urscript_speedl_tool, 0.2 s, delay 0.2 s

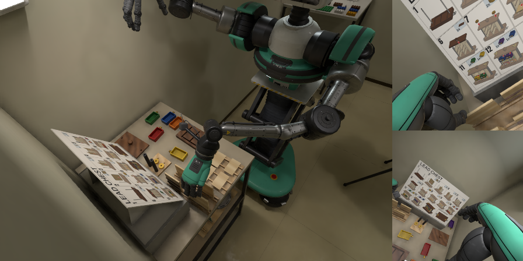R -165 283 678, 0 100 0, -67 0 -74, 96, tips 15 -12 123, 21 106 124, 4 106 125, -13 107 122, -28 104 102. L -72 686 320, 0 100 0, 60 0 80, 20, tips 15 -31 123, 21 -64 125, 4 -67 125, -12 -67 122, -28 -68 109. Base. Camera 1672, -7 78 63, 100 9 0

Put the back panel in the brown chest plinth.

speedl(in_tool([0.000, 0.000, 0.000, 0.00, 0.00, 0.00]), a=5) # right
rq_move(0) # right
set_thumb([0.000, 0.000, 0.000]) # right
set_index([0.000, 0.000, 0.000]) # right
set_middle([0.000, 0.000, 0.000]) # right
set_ring([0.000, 0.000, 0.000]) # right
set_little([0.000, 0.000, 0.000]) # right
speedl(in_tool([0.000, -0.001, 0.102, 0.00, 0.00, 0.00]), a=5) # left
rq_move(195) # left
set_thumb([-0.001, 0.006, 0.001]) # left
set_index([0.000, 0.000, 0.000]) # left
set_middle([0.000, 0.000, 0.000]) # left
set_ring([0.000, 0.000, 0.000]) # left
set_little([0.000, 0.000, 0.000]) # left
set_base([0.000, 0.000, 0.00])
